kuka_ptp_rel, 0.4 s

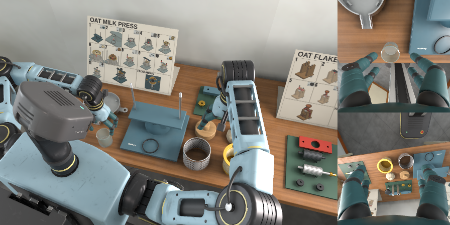R joints 13 133 11 112 -41 94 113, 341 -329 356, 0 0 -100, 0 100 0, 112, tips 19 -66 131, 19 66 131, -19 66 131, -19 -66 131. L joints 95 49 -96 131 -89 86 0, 342 125 118, 0 -1 -100, 12 -99 1, 67, tips 19 42 131, 19 -41 131, -19 -41 131, -19 42 131. Torso joints 693. Base. Camera -166 -380 1083, 55 24 -80, 38 -92 -2

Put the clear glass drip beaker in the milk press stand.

R: PTP_REL {A1 -0.08, A2 0.08, A3 0.09, A4 -0.02, A5 0.06, A6 -0.02, A7 0.03}
L: PTP_REL {A1 -0.69, A2 1.49, A3 -0.59, A4 0.77, A5 -1.16, A6 -0.43, A7 -0.65}
L: GRIP(68.1)
